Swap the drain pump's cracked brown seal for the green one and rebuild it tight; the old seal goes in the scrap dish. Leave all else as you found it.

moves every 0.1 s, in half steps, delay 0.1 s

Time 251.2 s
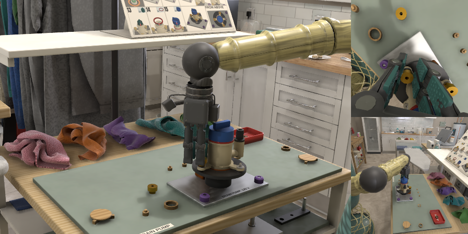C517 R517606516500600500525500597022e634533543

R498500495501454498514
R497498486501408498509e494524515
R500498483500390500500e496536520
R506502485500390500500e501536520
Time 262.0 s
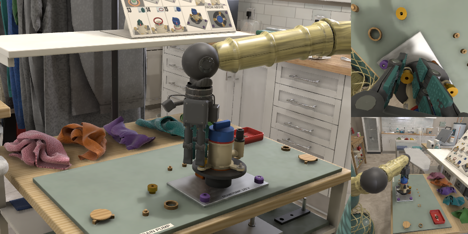C517 R517606516500600500525500597022e634534543

R500498496500468500509
R500500489500424500500e495522513
R500502483500398500500e493532519
R503502482500390500500e495534517
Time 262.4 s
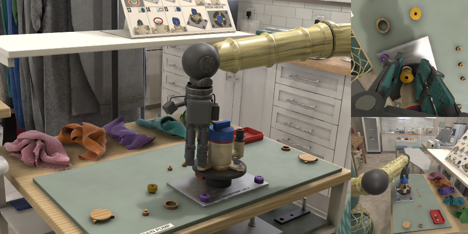C517 R517606514500600500478500598031e633538546

R507500483502390501500e498534516
R510500485500390500500e502532516
R513500488500390500500e505530515
R514500492500392500500e509532514
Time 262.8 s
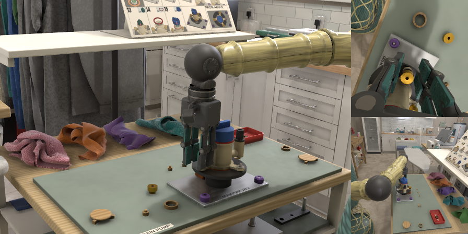C517 R519606511500600500413500550031e634545549

R513500494500410500500e508526512
R510500497500438500484e506518507
R500498500500498500500
R491500501500562500500e490484492
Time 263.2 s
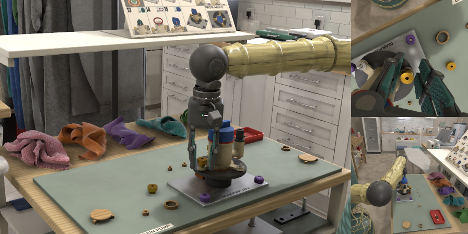C517 R521606511499600500401499512023e635548550

R486500503501596498500e492470488
R486498507500608500500e491468486
R487498510500610500500e495470485
R490498513500610500500e498468484
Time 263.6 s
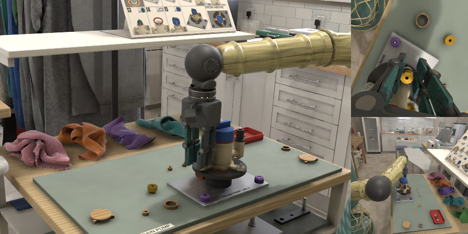C517 R518606512500600500436500577022e633542548

R494498515500610500504e500468483
R496498516500608500500e502468484
R499498514500590500500e504472484
R500498511501564498515e503480488
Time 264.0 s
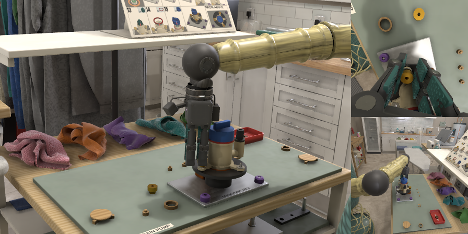C517 R517606515500600500508500600022e634535544

R499498502501508498509e496498499
R500500489500442500500e496516509
R502500484500402500500e498528516
R504500484500392500500e498532516
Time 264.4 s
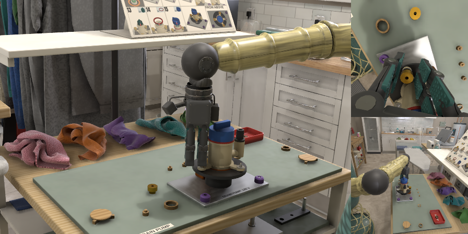C517 R518606514500600500480500598031e633538545

R504500484500390500500e500532517
R508500484500390500500e502532516
R511500487500392500500e507530516
R514500492500394500500e509530514
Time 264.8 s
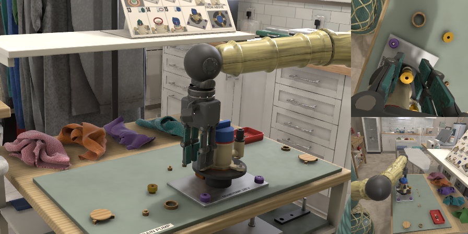C517 R519606511500600500415500552031e633544549

R512500496500410500500e508526512
R510500497500434500500e505520509
R503500499500484500484e501506503
R493500502500550500500
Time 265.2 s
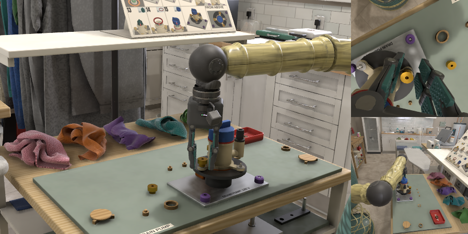C517 R521606511500600500400500510025e635548551

R486500503500592500500e492474488
R484500507500606500500e491470486
R486500509500610500500e493470486
R489500513500610500500e495470485
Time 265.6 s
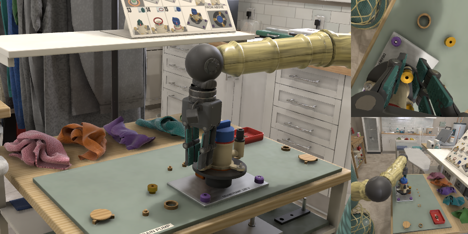C517 R518606512500600500434500575022e633542548

R490500515500608500504e500470485
R493500517500608500500e502468484
R498500516500596500500e504472484
R500500511502570501500e504480489
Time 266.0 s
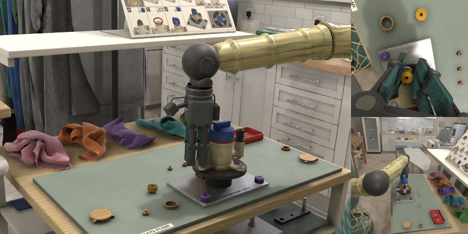C517 R517606515500600499506501600022e633536545

R499500504502522501514
R498500495502456501509
R500500485500408500500e495526513
R503498482500392500500e495534517
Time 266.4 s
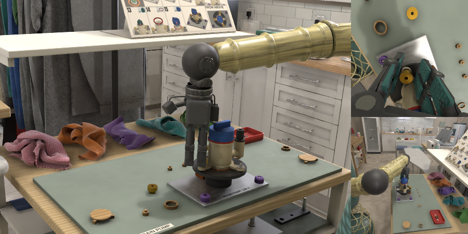C517 R517606514500600500484500599031e633537545

R506500485500390500500e498532516
R510500487500390500500e502530516
R514500486500390500500e505532515
R514500491500392500500e509530514
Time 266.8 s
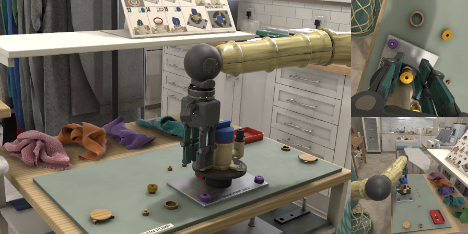C517 R519606511500600500417500556031e634544549

R514500492500396500500e508530514
R510500495500420500500e505524510
R505500498500460500500
hold
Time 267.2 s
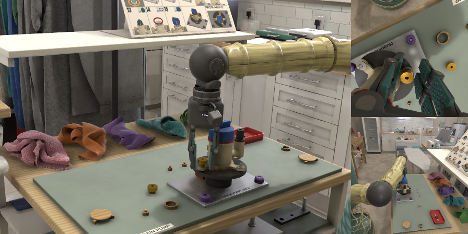C517 R522606510500600500400500502031e635549551

hold
hold
R500500500500500500483
hold
R499500502
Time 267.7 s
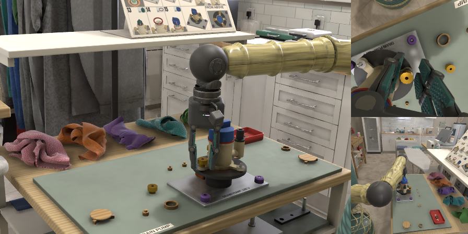C517 R522606510500600500400500502024e635549551

hold
R497500501500514500500
R496500500500534500500
R493500502500548500500e491490494
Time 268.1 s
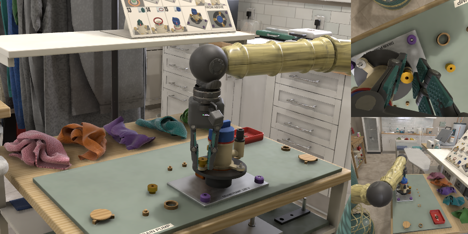C517 R521606511500600500400500509022e635548550

R492500503500552500500
R492500503500554500500
R491500505503554499500
R491500505503552499500e494486493
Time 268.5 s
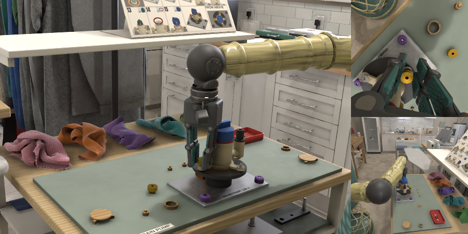C517 R520606511500600499412500547022e634544549

R493500506500552500500e496490494
R493500508500554500500e498488495
R494502509502554501500e498484493
R494502509502552501500e498484493
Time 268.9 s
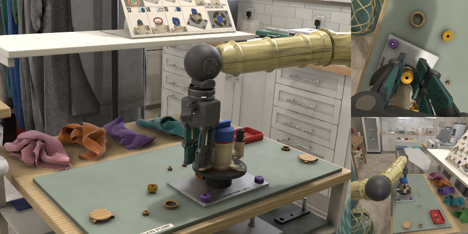C517 R518606512500600499437501577022e633542548

R494502509502552501500e498486493
R496502509502554501500e499486491
R496502509500554500500e501486492
R498502510500554500500e501484492
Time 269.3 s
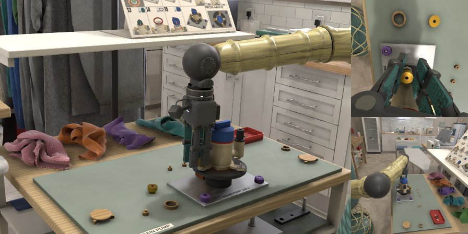C517 R518606514500600500471500596022e633539546

R498502510502554501500e502482490
R499502508503546499500e501486492
R500500500500500500500
hold
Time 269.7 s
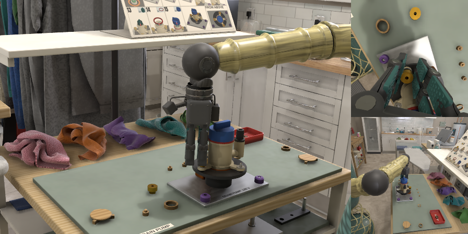C517 R517606515500600499503501600022e633537545

hold
hold
hold
R500500500500500500500
R499500502500508500500
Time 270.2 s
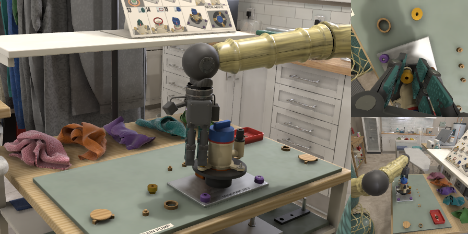C517 R517606515500600499497501600022e633537545

R501500503501518498500
R500500504503524499500
R500500504503524499500
R499500502500516500500
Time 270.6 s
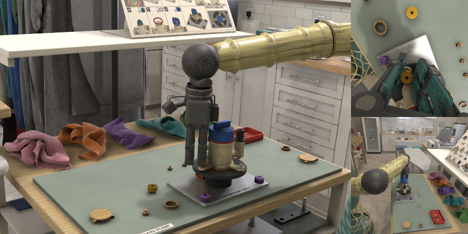C517 R517606515500600500510500600022e633535544

R499500502500508500500
hold
hold
R500500500500504500515
R500500500500504500510
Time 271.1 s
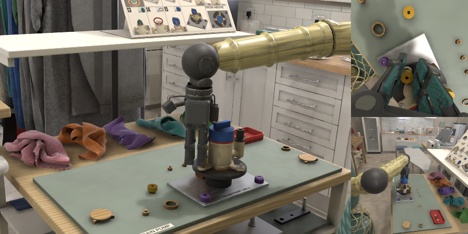C517 R517606516500600500512500599023e633535544

hold
hold
R498490499e499502502
R497470501e501496498
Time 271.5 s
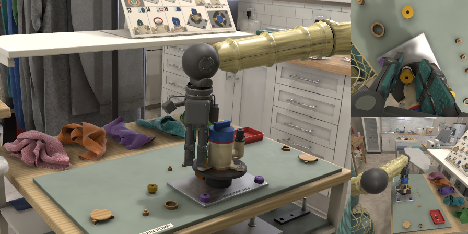C517 R518606516500600500513500599032e633535544

R492460499500498500500e496488494
R484462496500494500500e486486492
R467484491500488500504e468490494
R449514488500482500500e445498498
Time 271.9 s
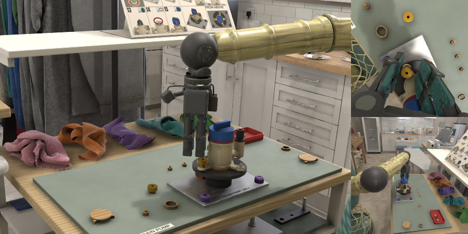C517 R515598515500600500510500599032e630532543

R436538483500480500504e429508500
R432548482502478501500e424514502
R441546485502480501500
R456534491500486500500
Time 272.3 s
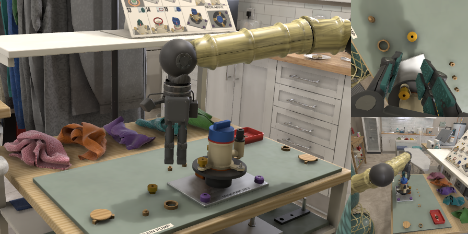C517 R502606512501600500495500600038e615534543

R472520493499492502500
R488508497
R498500499501498503504
R500498500500500500500
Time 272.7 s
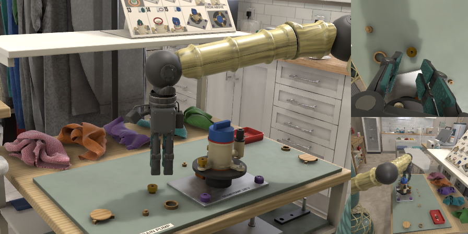C517 R497610511500600500490500599038e611535543

hold
R500500500500500500497
hold
hold
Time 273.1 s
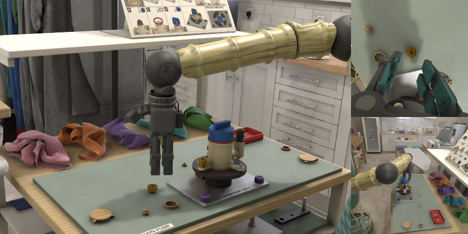C517 R497610511501600500490500599039e611535543

hold
R499514497
R497530497
R494546498e488520508
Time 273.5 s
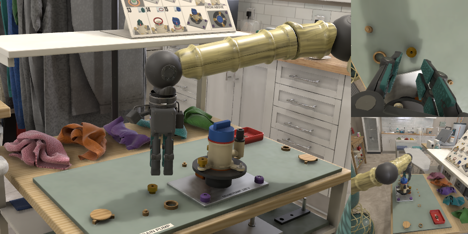C517 R497612511500600500489500599039e610536543

R496550500500502500500e489524511
R498544499e493518508
R501530498e496510505
R501516496
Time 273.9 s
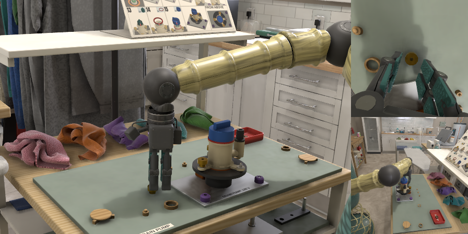C517 R496622511500600500490500600039e608540544

hold
hold
R500498500502500501476
hold
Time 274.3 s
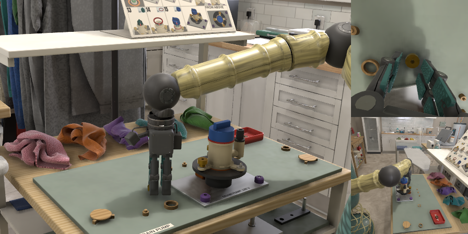C517 R496623511500600500490500600039e608540545

R498500499500500500500
R498500499
hold
hold
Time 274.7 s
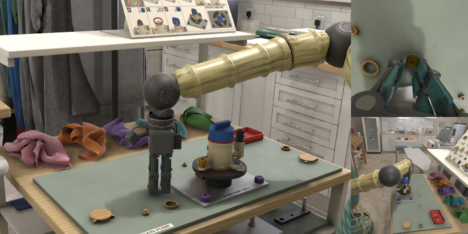C517 R496623511500600500490500600022e608540545

R501478498500500500504
R501450498
R501420498e515476489
R501404498e516472487
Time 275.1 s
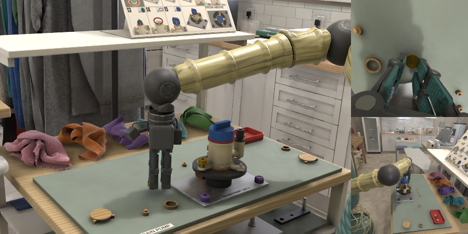C517 R496616511500600500490500600022e610536543

R504396500e517466483
R512392498500498500500e523462481
R530398501500496500500e537470487
R551406507500494500500e555476492
